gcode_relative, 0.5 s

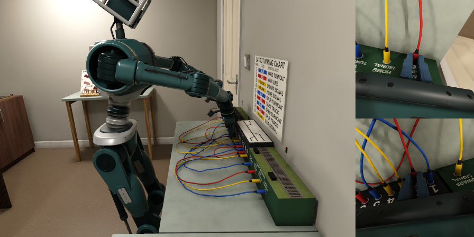R 516 101 51, 17 13 -98, 0 99 14, 11. L 518 431 50, 17 0 -99, -1 100 0, 11. Base. Camera 324 -1049 508, -6 95 -30, 100 5 -5

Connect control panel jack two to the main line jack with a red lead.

T1 G91 G1 X4.6 Y0.1 Z0.3 A0.0 B0.0 C0.0 S0.0
T2 G91 G1 X1.3 Y0.2 Z0.0 A0.0 B0.0 C0.0 S0.0
